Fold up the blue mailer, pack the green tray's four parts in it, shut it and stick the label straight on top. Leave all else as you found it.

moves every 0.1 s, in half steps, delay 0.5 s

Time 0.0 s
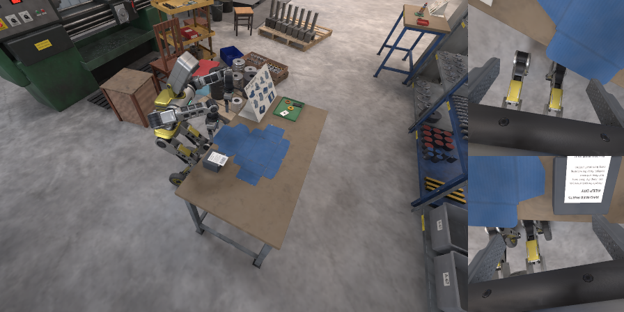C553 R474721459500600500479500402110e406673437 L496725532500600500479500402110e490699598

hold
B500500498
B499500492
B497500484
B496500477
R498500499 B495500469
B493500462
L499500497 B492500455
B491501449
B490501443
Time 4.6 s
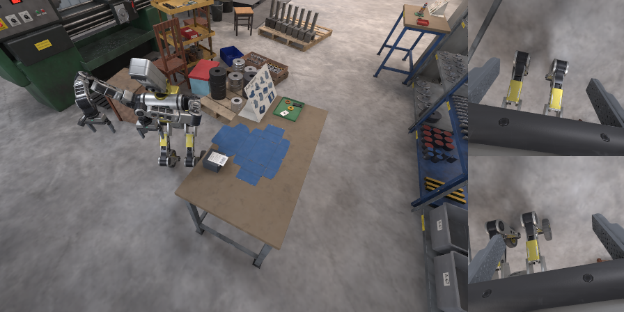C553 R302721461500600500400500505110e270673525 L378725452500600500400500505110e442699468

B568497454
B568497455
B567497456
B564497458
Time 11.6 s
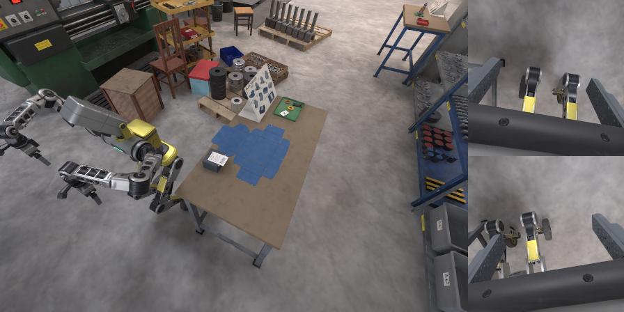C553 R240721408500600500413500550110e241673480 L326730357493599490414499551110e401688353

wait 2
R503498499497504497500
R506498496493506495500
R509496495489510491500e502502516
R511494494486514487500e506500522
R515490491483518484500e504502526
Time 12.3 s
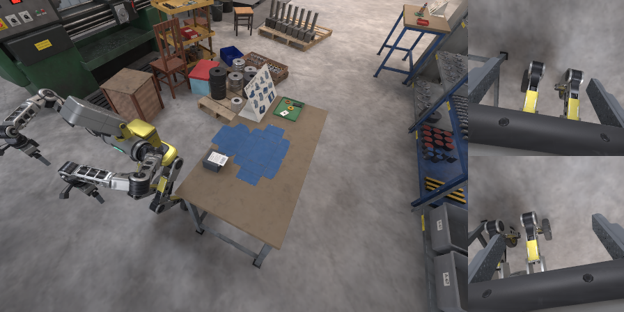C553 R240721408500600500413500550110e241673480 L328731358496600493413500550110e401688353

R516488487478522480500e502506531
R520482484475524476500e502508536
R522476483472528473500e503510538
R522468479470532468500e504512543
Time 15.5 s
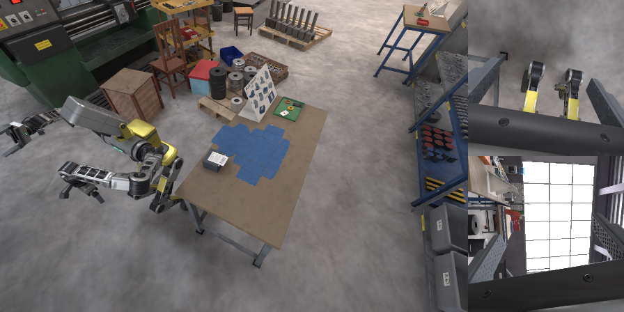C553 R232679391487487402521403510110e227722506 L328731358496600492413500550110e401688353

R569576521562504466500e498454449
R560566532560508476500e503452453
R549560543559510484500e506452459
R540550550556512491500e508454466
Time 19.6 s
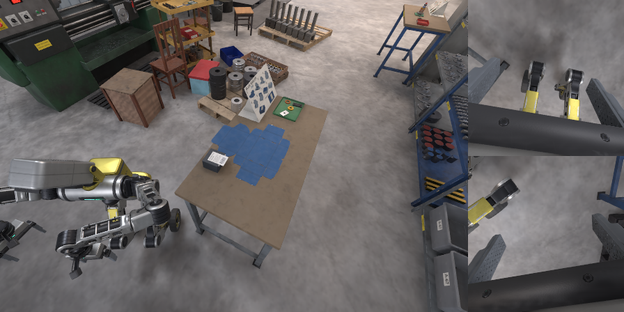C553 R289728295501600491473492404110e220688330 L368731284501600491400500493110e429688322

L500500500 B568504570
B565504567
B562504564
R499500502 B559503561
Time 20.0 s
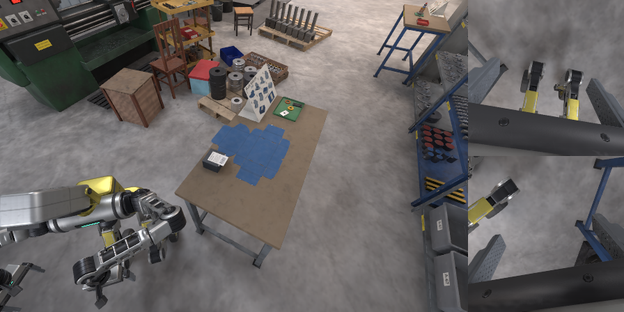C553 R315728256503600492496492400110e240688275 L394731263503600492405500470110e445688314

B555503557
B551502553
B547502548
B543502543
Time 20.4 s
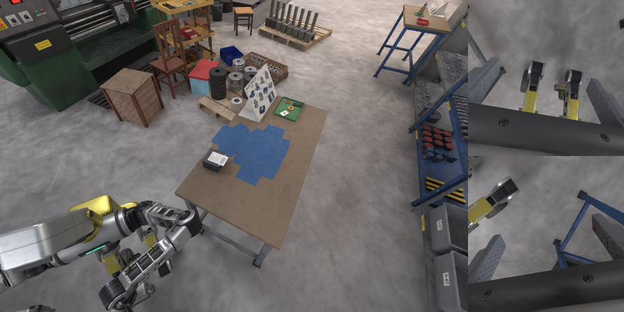C553 R345728226504600493517492402110e269688228 L421731250504600492413500450110e461688311

B538501538
B532501533
L498498499 B526501527
B520500521
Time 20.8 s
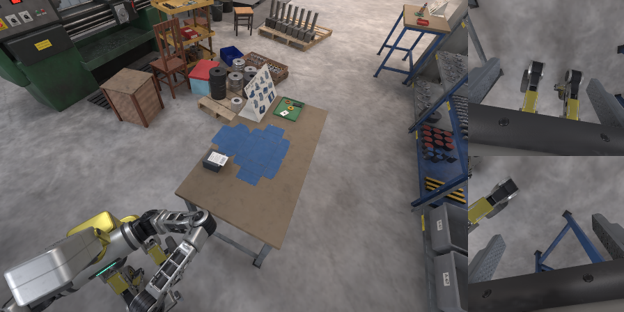C553 R374728208505600493534492406110e300688195 L445731244505600493423500436110e474688310

R498500499 L498500499500502500500 B514500515
R496500498500502500500 B508500508
B504500503
B504500502
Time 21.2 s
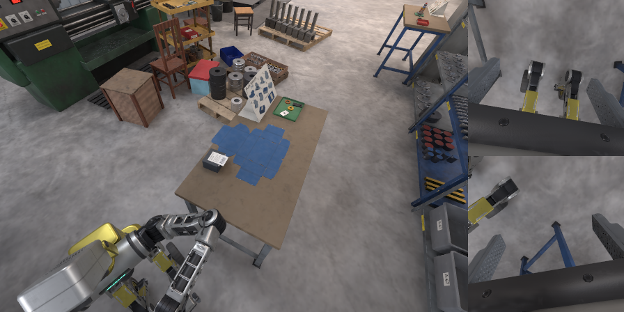C553 R395728198506600494544492410110e324688176 L461731242506600494431500428110e483688311

B509500505
B517500509
B524500513
B529500516
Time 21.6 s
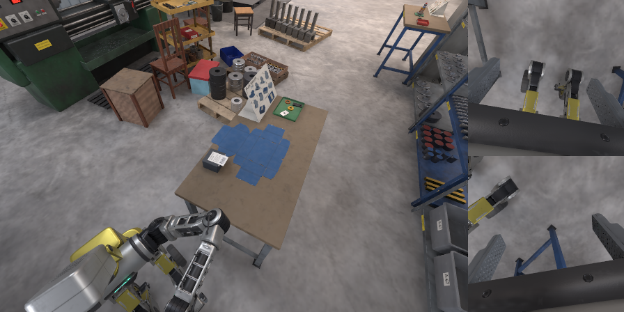C553 R402728195506600494547492412110e335688169 L467731241506600494433500426110e487688312

B534501519
B540501522
R502500501 B545501525
B550501528
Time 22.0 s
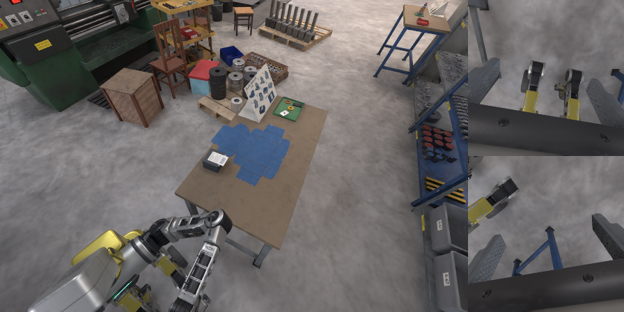C553 R407728192506600494548492413110e339688166 L471731240507600494434500425110e489688311

B554502531
B558502533
B561502534
B564502536
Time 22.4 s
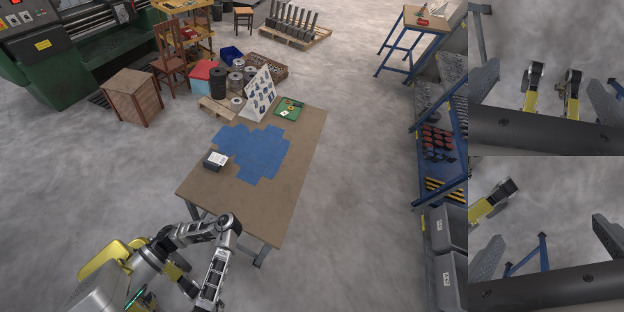C553 R425728184507600495553492416110e357688154 L486731235507600495439500421110e499688308

B567502537
R502500501 B569502538
B571503539
B572503541
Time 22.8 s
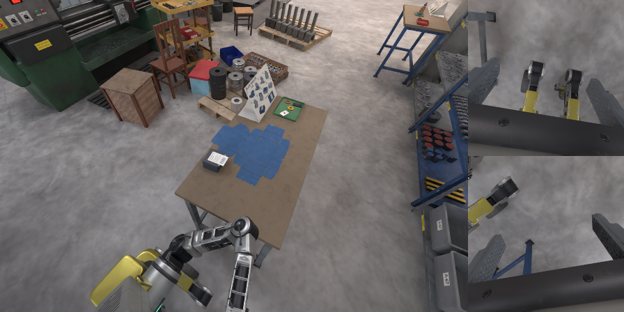C553 R453728174507600495561492421110e387688138 L509731231507600495447500415110e514688304

B572503541
B572502540
L499500502 B571502540
B570503539
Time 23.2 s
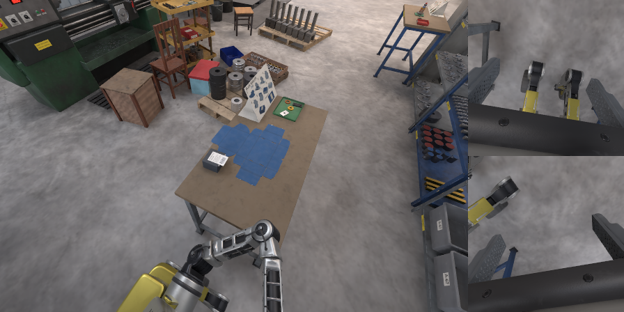C553 R489728165508600496570492429110e426688122 L537731227508600496457500410110e533688301

B569503538
B567502537
B563502536
B560502534
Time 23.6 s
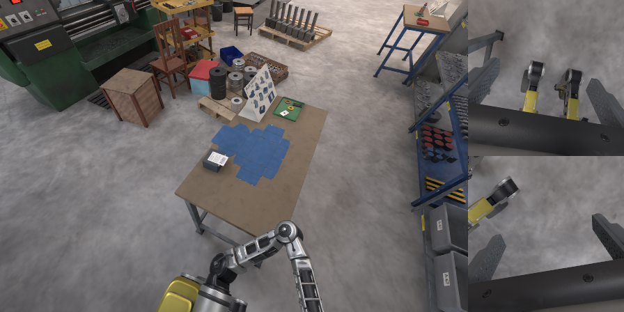C553 R527728160508600497578492438110e471688109 L568731228508600497469500405110e555688300

B556502531
B552501529
B548501527
B543501524
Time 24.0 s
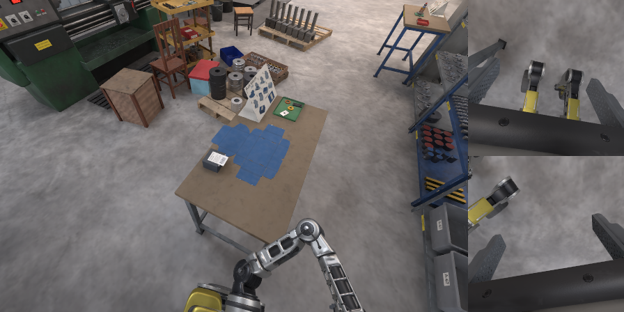C553 R564728159508600498585492448110e515688103 L596731232508600498480500402110e575688303

B538501521
B532500518
R498500499 L501500498 B526500515
B520500511
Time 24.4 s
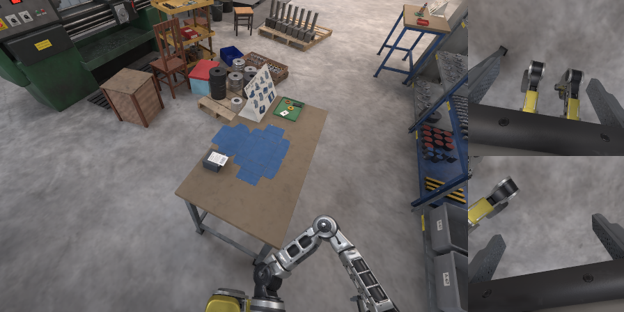C553 R594728162508600499590492456110e551688101 L619731238509600499490500401110e591688306

B515500508
B509500505
hold
hold
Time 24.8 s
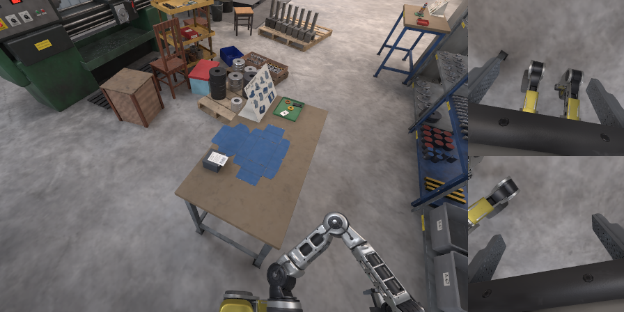C553 R613728166508600499592492462110e576688102 L633731243509600499496500400110e602688309

hold
B503500502
B507500506
B511500510
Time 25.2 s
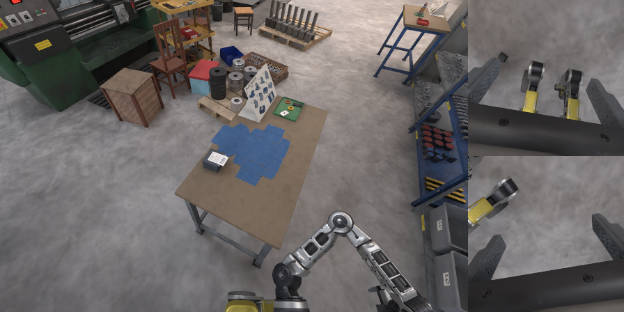C553 R620728167508600500593492464110e586688103 L638731244509600500498500400110e607688311

B516500515
B521500520
B526501524
B530501528
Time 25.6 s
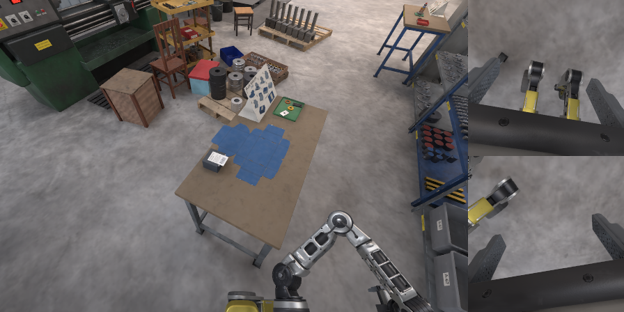C553 R620728167509600500593492464110e586688103 L639731245509600500498500400110e607688311

B534501532
B539501537
B543502541
B547502544
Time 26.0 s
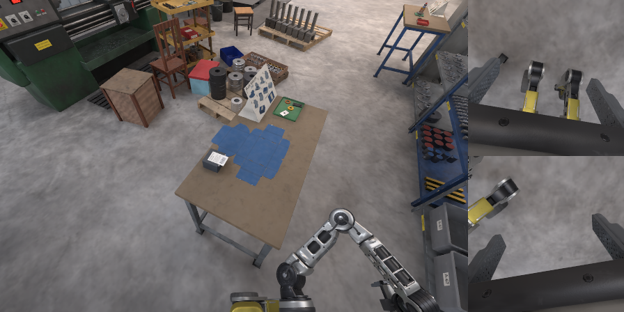C553 R630728171509600500595492469110e598688105 L645731249509600500504500400110e609688313

R501500503 L499500502 B550502547
B554502551
B557503554
B560503557
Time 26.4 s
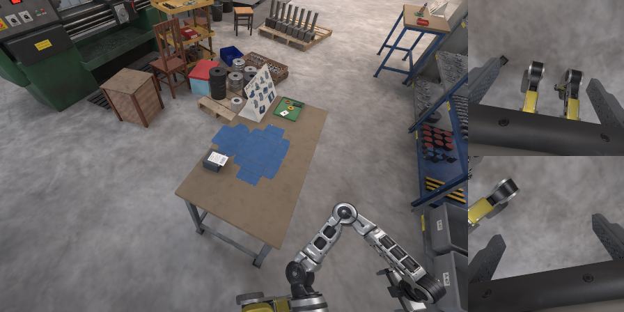C553 R650728181509600501597492479110e623688111 L656731260509600501514500401110e615688320

B563504559
B565504561
B567504564
B569504566
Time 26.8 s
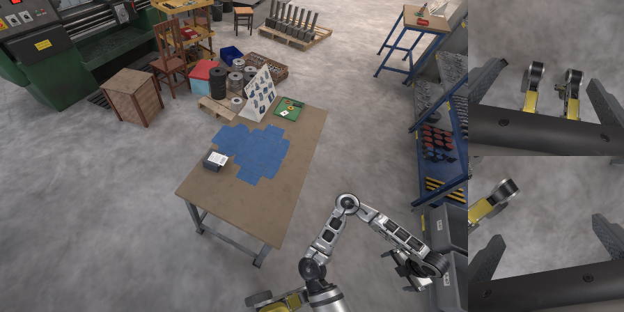C553 R677728199508600502599492494110e659688125 L671731278508600502529500404110e621688330

B571504567
B572504568
B573505569
B573505569
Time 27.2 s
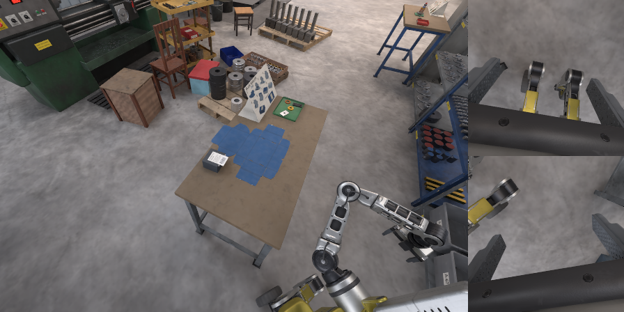C553 R706728226508600504599492512110e701688150 L685731303508600504546500411110e626688345

B574505569
B574504569
B573504569
B572505569
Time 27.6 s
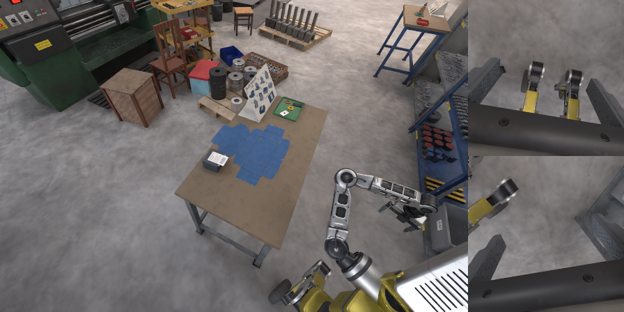C553 R731728262507600505594492533110e743688186 L696731333507600505563500423110e629688361

L497500501 B571505567
B570504566
B568504564
B566504562
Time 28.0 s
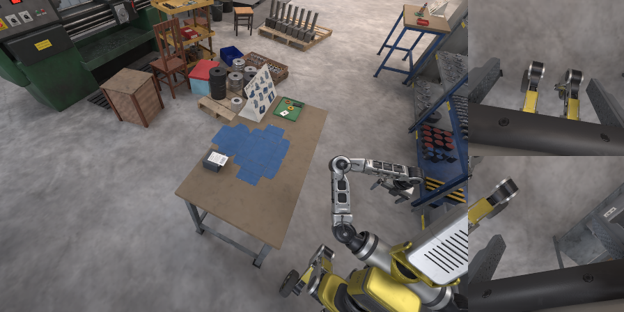C553 R751728310505600507584492554110e784688245 L700731370505600507580500440110e628688384

L500500500 B563504560
B561503558
B558503555
B555502552
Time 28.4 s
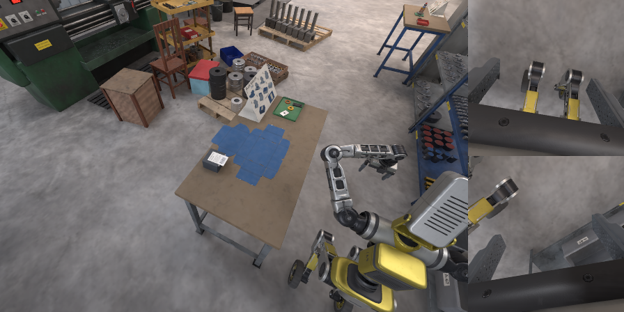C553 R758728348504600507573492568110e799688283 L696731398504600508589500455110e624688396

B552502549
B548502546
B544502542
B540501538
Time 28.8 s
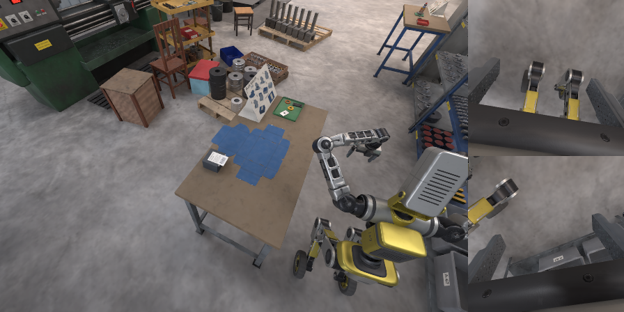C553 R758728387503600508559492580110e811688332 L688731425503600508596500472110e617688410

R501500498 B536501534
B531501529
B527501525
B522500521
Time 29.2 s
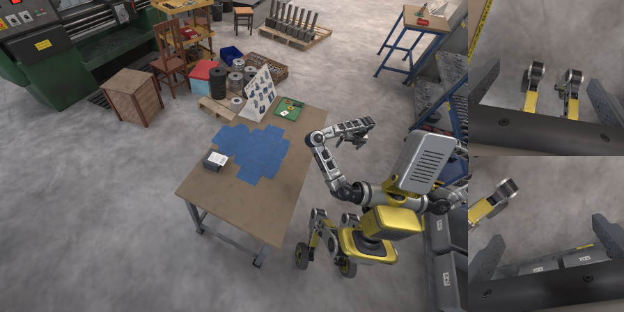C553 R753728418501600508546492588110e813688373 L678731445501600509599500487110e610688421

B518500517
L503500499 B513500512
B508500507
hold
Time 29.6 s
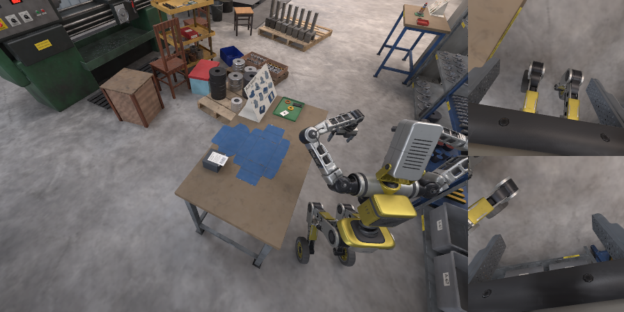C553 R747728438501600508537492592110e811688401 L670731458501600509600500497110e604688427

hold
hold
hold
hold
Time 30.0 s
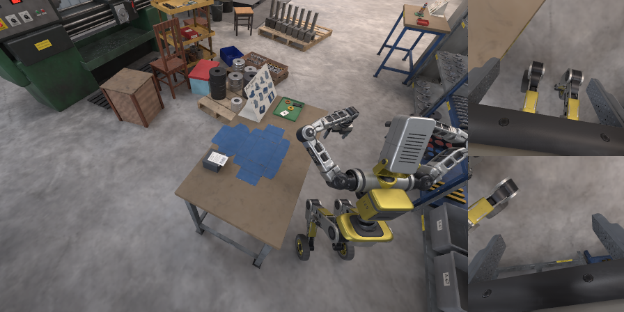C553 R743728447500600508533492594110e809688415 L666731464500600509600500501110e601688430

B501500502
B503500508
B507500517
B511500527
B515501536
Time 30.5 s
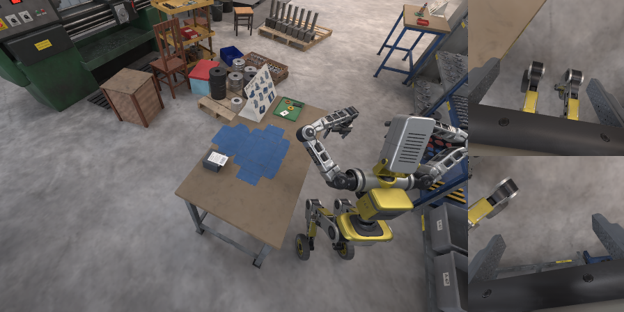C553 R743728448500600509533492594110e809688416 L666731464500600509600500501110e600688430

L498500499 B518501544
R497500501 B520501551
B523501558
B525501564
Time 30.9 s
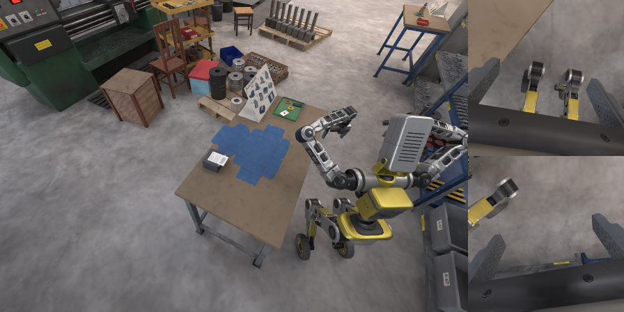C553 R740728451500600509529492595110e807688420 L662731464500600509600500505110e599688429

B528502569
B529502574
B531502577
L498500499 B531502579
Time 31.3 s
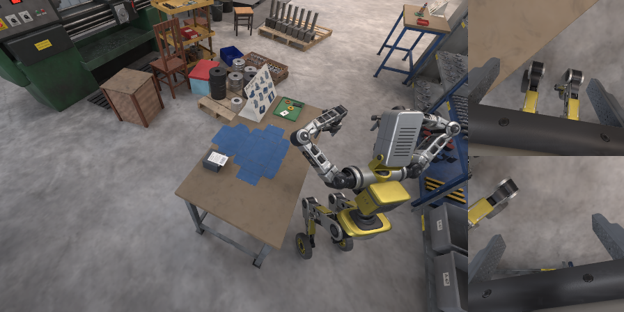C553 R727728465499600508516492598110e799688442 L648731466498600509598500519110e591688423

B532503580
R498500499 B532503580
B532502579
B530502577
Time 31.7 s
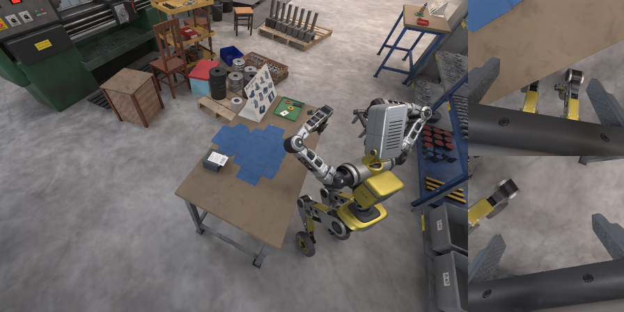C553 R704728481497600508494492599110e780688473 L627731466497600508592500540110e581688412

B529502574
B528502570
B526501565
B523501559
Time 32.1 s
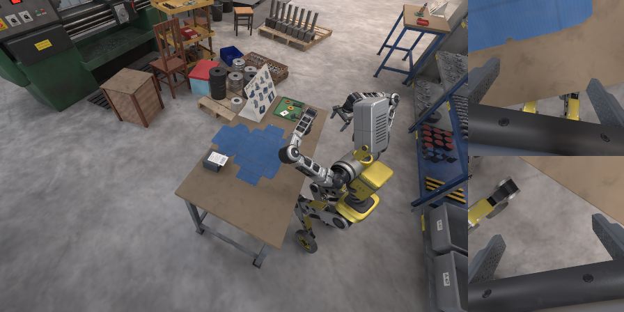C553 R671728494495600507467492594110e741688511 L600731458495600507577500564110e570688391

B521501552
B518501545
R502500501 L501500503 B515501537
B511500528
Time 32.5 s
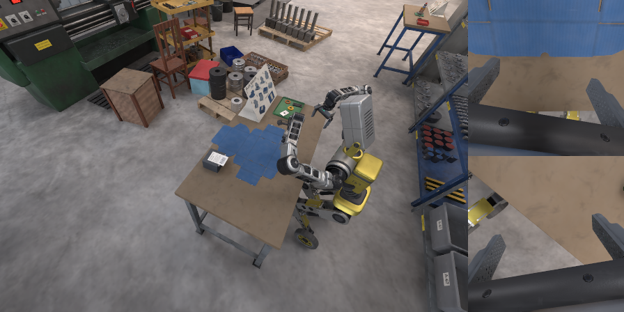C553 R646728498494600506449492586110e716688526 L584731449493600506563500577110e567688379

B507500519
B504500510
R502500501 L500500500
hold
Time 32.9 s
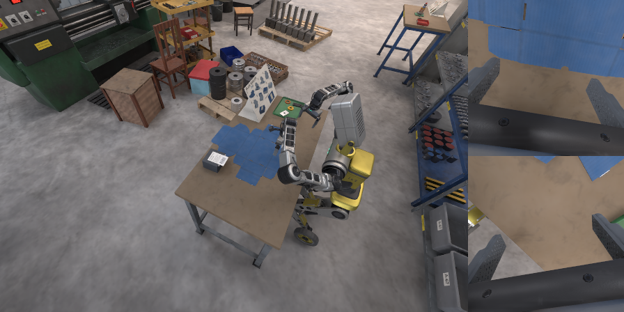C553 R626728497493600504437492577110e689688536 L572731439493600505551500586110e567688367

hold
hold
hold
R475516472500492500460 L475518518499500497494
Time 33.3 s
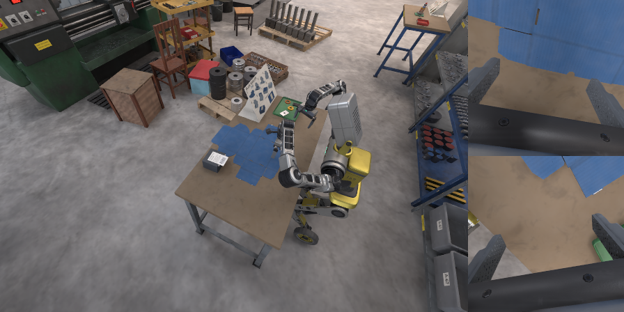C553 R620728496493600504433492574110e679688539 L569731436492600504547500589110e567688363

R449532441501484498460 L451536533497500497500
R438538430501482498465 L438544539498500495500
R443538430500482500500e417480465 L442542538498500495500
R445538431500482500500e418484458 L442542538497500497500
R442538432501482498500e417492456 L440542538497500497500
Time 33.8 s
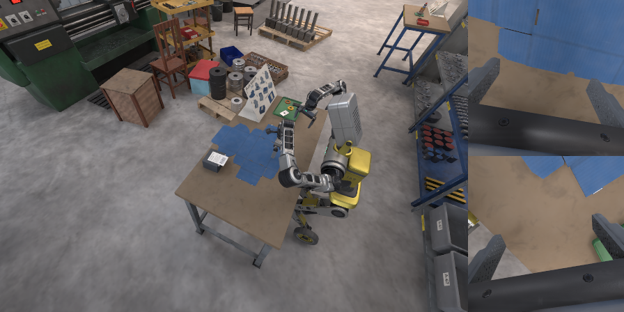C553 R620728496493600504433492574110e679688539 L569731436492600504547500588110e567688363

R443538430500482500500e418498452 L440542538497500497500
R443536430500480500500e420504448 L446538536500500496500
R443536430500480500500e423510446 L466524523
R445534435500484500500e431512447
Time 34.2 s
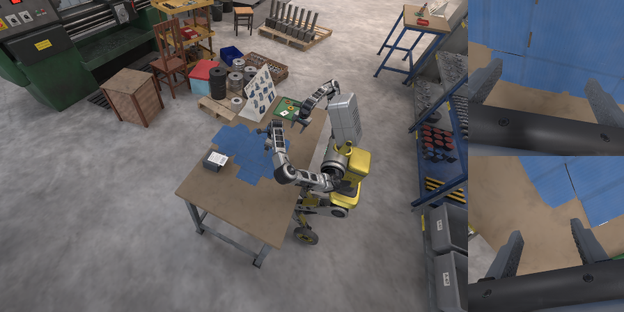C553 R609736482493600504424492565061e662684533 L557739444496600502546500589104e563693371

R467520460500490500500
R488506486 L500500500
hold
hold
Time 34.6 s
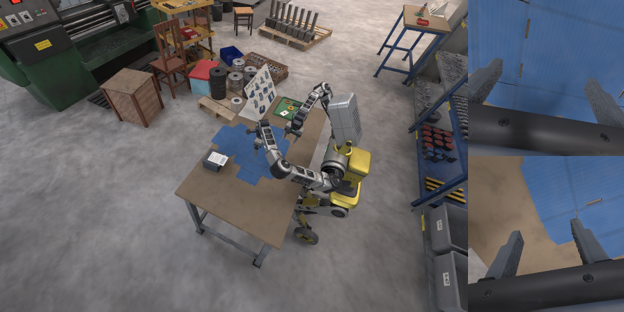C553 R596744467494600504416493553061e643683522 L544748452500600500546500589104e561699382

hold
hold
R502546501 L500542500
R502588501500502500500 L500582500500502500500
